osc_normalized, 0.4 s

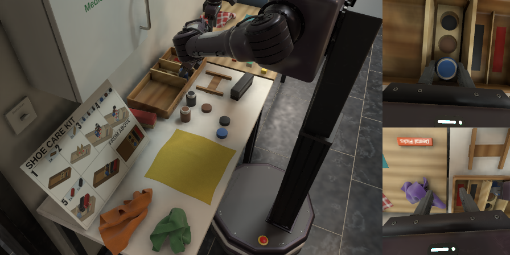R 486 -305 952, 1 0 -100, -19 98 0, 55. L 519 -99 817, 42 4 -91, 10 -100 0, 43. Base. Camera -113 927 1781, 34 -58 -74, -87 -50 0

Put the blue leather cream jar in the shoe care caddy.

[0.000, 0.000, 0.000, 0.000, 0.000, 0.000, 0.01, -0.002, 0.000, -0.038, 0.000, 0.000, 0.000, 0.28, 0.000, 0.000, 0.000]
